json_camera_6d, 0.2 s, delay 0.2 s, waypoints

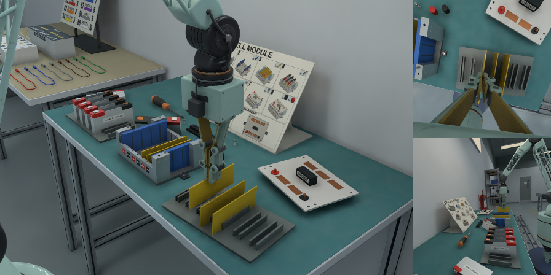R 14 85 1045, 1 89 47, 72 32 -62, 2. Camera 668, 0 -89 -46
{"arm": {"position": [0.014, 0.085, 1.045], "rotation": [0.697, -0.338, 0.633, 0.717, 0.320, -0.619], "gripper": 0.002}}

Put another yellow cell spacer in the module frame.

{"arm": {"position": [0.004, 0.042, 1.034], "rotation": [0.697, -0.334, 0.635, 0.717, 0.320, -0.619], "gripper": 0.001}}
